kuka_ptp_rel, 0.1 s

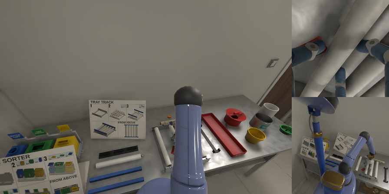R joints 17 45 -15 108 22 30 44, 450 -212 46, 0 0 -100, -2 -100 0, 52, tips 0 -34 147, 29 17 147, -29 17 146. Torso joints 589. Base. Camera 24 131 827, 77 -18 -61, -23 -97 0

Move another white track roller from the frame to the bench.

GRIP(43.1)
SET_thumb({thumb_x 0.0, thumb_y 2.5, thumb_z 0.0})
SET_index({index_x -2.3, index_y -1.6, index_z -0.1})
SET_middle({middle_x 2.2, middle_y -1.2, middle_z -0.1})
